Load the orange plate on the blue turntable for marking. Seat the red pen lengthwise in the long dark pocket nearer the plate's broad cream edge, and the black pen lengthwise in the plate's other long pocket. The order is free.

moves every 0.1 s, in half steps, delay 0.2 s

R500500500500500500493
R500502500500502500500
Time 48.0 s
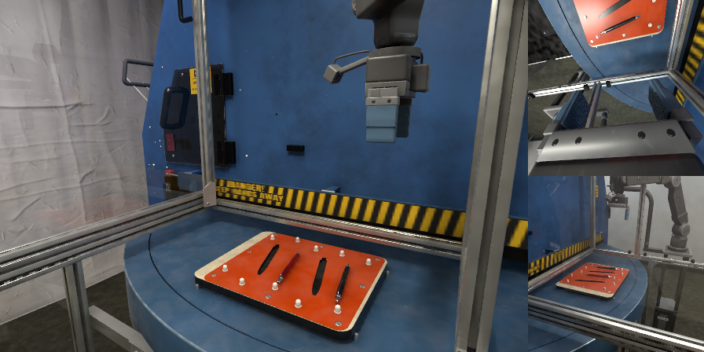C512 R546508371500600500555500584094

R499506503500504500485
R496512506500508500500
R495518509500514500487
R492526512500520500500
R489536515500526500492
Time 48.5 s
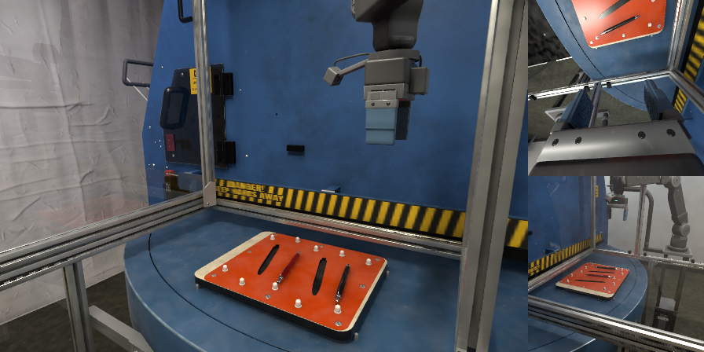C512 R546509371500600500557500582079

R487544516500532500500
R488548518500536500493
R488550518500538500500
R488550518500538500493
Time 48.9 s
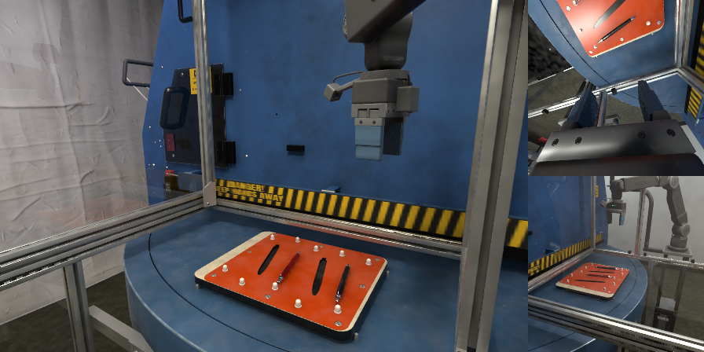C512 R544516374500600500571500570064

R488552518500538500500
R488552518500538500492
R486552519500538500500
R486552519500538500493
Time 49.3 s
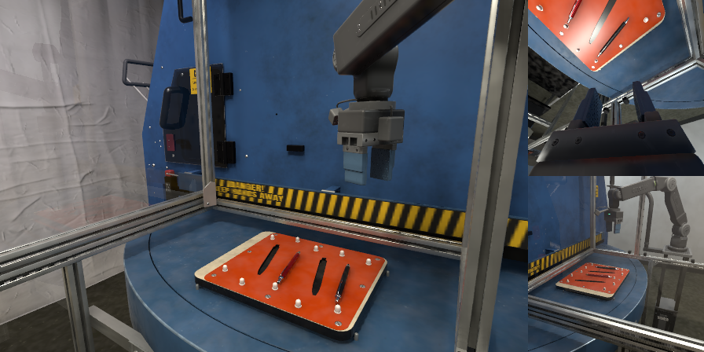C512 R541527378500600500588500548050

R488554518500538500500
R489552520503540501495
R490552519503540501500
R491552515500538500500
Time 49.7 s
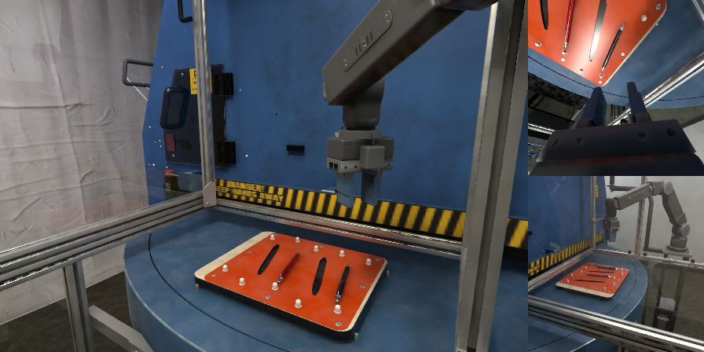C512 R539538382500600499598500521035

R492552512500538500500
R494552511500538500500
R496548506500536500500
R499542503500532500500
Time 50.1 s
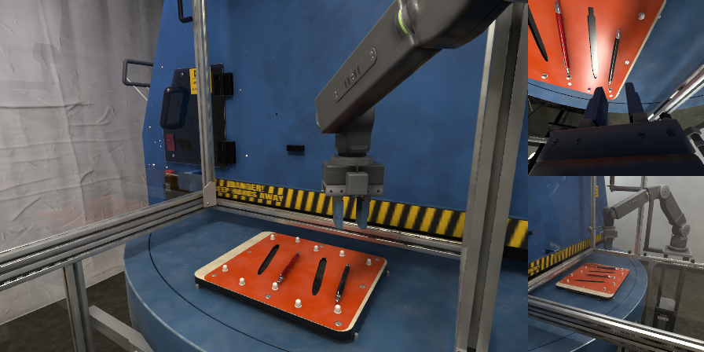C512 R537549385500600500600500493030

R500536500500528500500
R500528500500522500500
R499520498500516500500
R499514498500510500500
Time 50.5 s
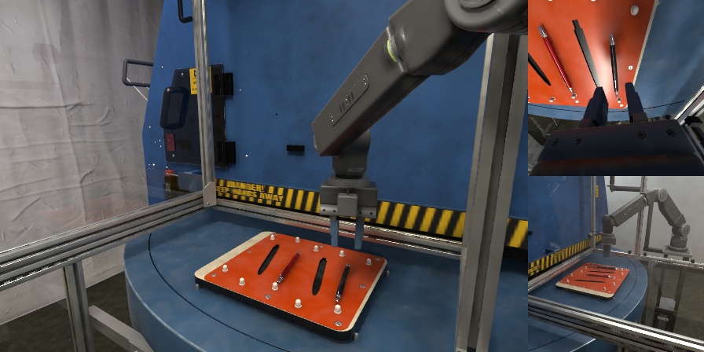C512 R536558386500600500595500469030

hold
hold
R500500500
hold
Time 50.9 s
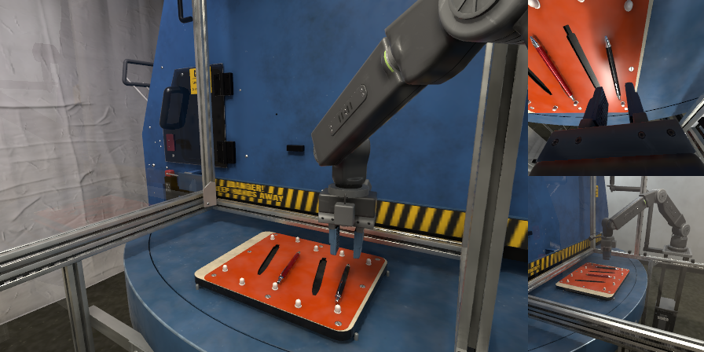C512 R536561385500600500592500461030

hold
R500504500500500500497
R498510501
R498518501
R498524501
R500532500
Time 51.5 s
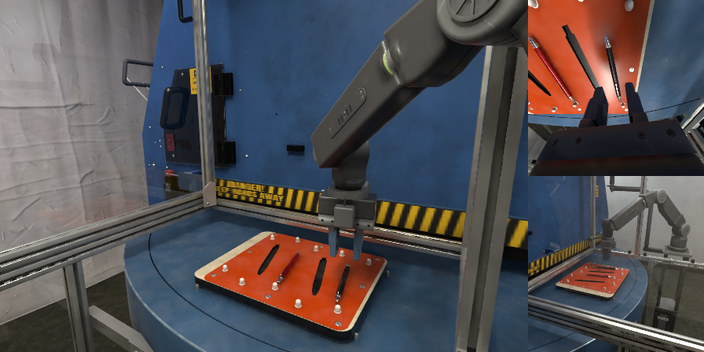C512 R536563386500600500592500461030

R498534501502500499497
R498534501
R498532501
R500530500
